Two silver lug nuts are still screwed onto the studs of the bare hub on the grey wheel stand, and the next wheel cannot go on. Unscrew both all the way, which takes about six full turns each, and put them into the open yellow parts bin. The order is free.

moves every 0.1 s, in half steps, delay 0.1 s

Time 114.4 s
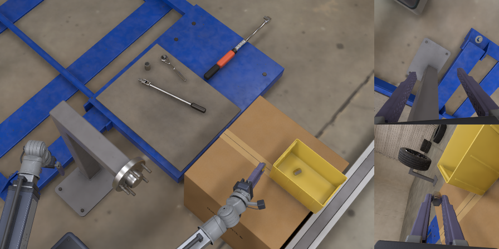C565 R572929406555524580515591462019e519915340 L368976417500600500401500512080e366915393

R500460500e501456502 L500454500e500456500
hold
hold
hold
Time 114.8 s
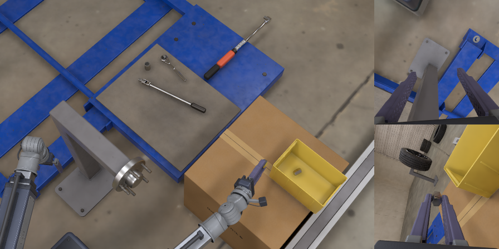C565 R572923406555526580515591461019e519906340 L368969418500600500401500512080e366906393

hold
hold
R508498495497502495500
R519498488493506488500
R534500479485510481500
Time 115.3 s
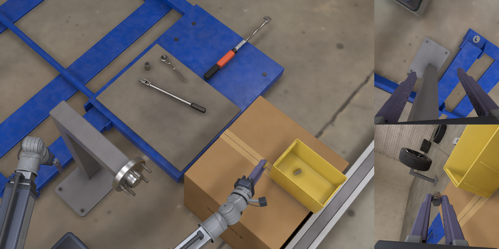C565 R573923406555525579516590460019e519907340 L368970418500600500401500512080e366907393

R546502471478514476500
R554504461475518476500
R557502455478520481500
R558502456491524494500
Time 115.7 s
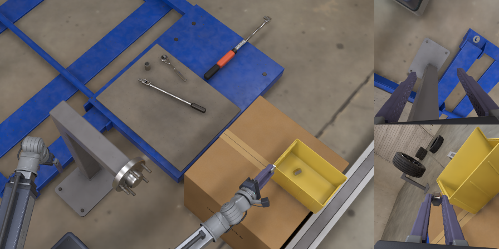C565 R581924401566527571524581447019e520907341 L368970418500600500401500512080e366907393

R556502465507526507500
R552500477526530522500
R545498488542530533500
R538494500559530541500
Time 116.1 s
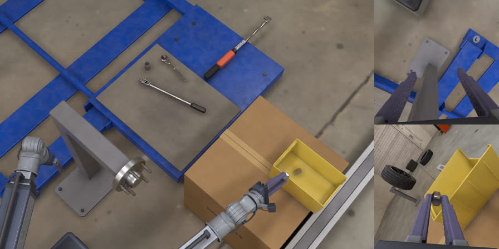C565 R592924394576528559512583445019e525907341 L368970418500600500401500512080e366907393

R531494509567530545500
R530496517573530548500
R528498522576530553500
R530502526580530556500
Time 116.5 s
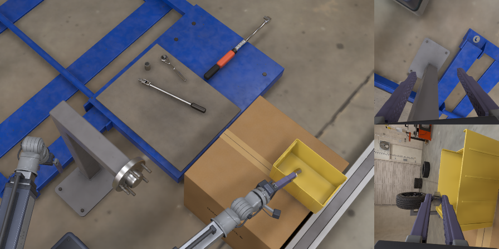C565 R599924395580527555477596486019e529907345 L368970418500600500401500512080e366907393

R534504528582530559500
R541510531585532562500
R549520533582534566500
R563540531573540570500
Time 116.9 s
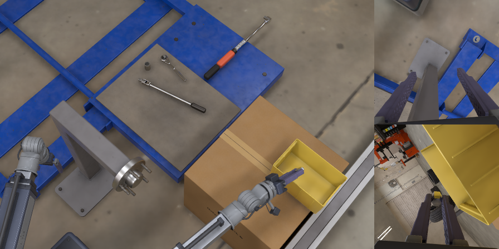C565 R606925401580528553445571544019e536907352 L369970418500600500401500512080e366907393

R573562529559542574500
R573588522529538572500
R552582512506526555500
R524546504497512528500
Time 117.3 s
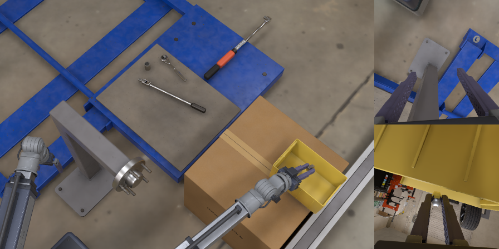C565 R619936406576547546441518579019e552907362 L369970418500600500401500512080e366907393

hold
R497500499
hold
hold
